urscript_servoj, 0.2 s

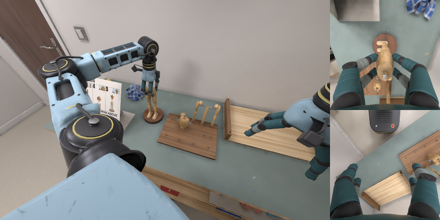R joints 93 11 -65 91 94 -115 -8, 411 7 325, 0 0 -100, 0 100 0, 112, tips 19 -66 131, 19 66 131, -19 66 131, -19 -66 131. L joints 71 96 -67 100 -89 95 37, 373 526 200, -1 3 -100, 84 54 0, 27, tips 19 22 130, 19 -22 130, -19 -22 130, -19 22 131. Torso joints 699. Base. Head 52 46. Camera 103 66 600, 43 55 -72, 78 -62 0
servoj([1.6290, 0.1901, -1.1392, 1.5928, 1.6429, -2.0119, -0.1402]) # right
rq_move(0) # right
set_thumb([0.019, -0.066, 0.131]) # right
set_index([0.019, 0.066, 0.131]) # right
set_middle([-0.019, 0.066, 0.131]) # right
set_ring([-0.019, -0.066, 0.131]) # right
servoj([1.2445, 1.6823, -1.1689, 1.7482, -1.5544, 1.6558, 0.6407]) # left
rq_move(193) # left
set_thumb([0.019, 0.022, 0.130]) # left
set_index([0.019, -0.022, 0.130]) # left
set_middle([-0.019, -0.022, 0.130]) # left
set_ring([-0.019, 0.022, 0.131]) # left
set_torso([0.699])
set_base([0.000, 0.000, 0.0000])
set_head([0.9000, 0.7977])

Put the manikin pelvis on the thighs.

servoj([1.2444, 1.6823, -1.1693, 1.7479, -1.5543, 1.6549, 0.6405]) # left
rq_move(183) # left
set_thumb([0.019, 0.025, 0.130]) # left
set_index([0.019, -0.025, 0.130]) # left
set_middle([-0.019, -0.025, 0.130]) # left
set_ring([-0.019, 0.025, 0.131]) # left
set_base([0.000, 0.000, -0.0004])
set_head([0.8989, 0.7979])
